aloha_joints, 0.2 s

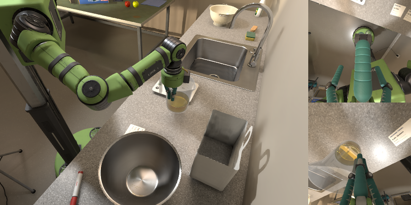R joints 52 54 -37 85 68 -103 75, 515 -383 149, 7 5 -100, -84 -54 -8, 6. L joints 123 3 -75 83 -57 109 -90, 346 -57 450, 0 0 -100, 0 -100 0, 102. Torso joints 855. Camera 274 -881 673, 22 67 -71, 95 -31 0
[2.152, 0.055, -1.302, 1.440, -1.002, 1.896, -1.577, 1.00, 0.916, 0.950, -0.651, 1.488, 1.189, -1.795, 1.313, 0.06, 0.855]

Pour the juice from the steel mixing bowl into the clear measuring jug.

[2.152, 0.058, -1.301, 1.446, -1.000, 1.895, -1.574, 1.00, 0.987, 0.821, -0.694, 1.456, 1.132, -1.819, 1.364, 0.00, 0.855]
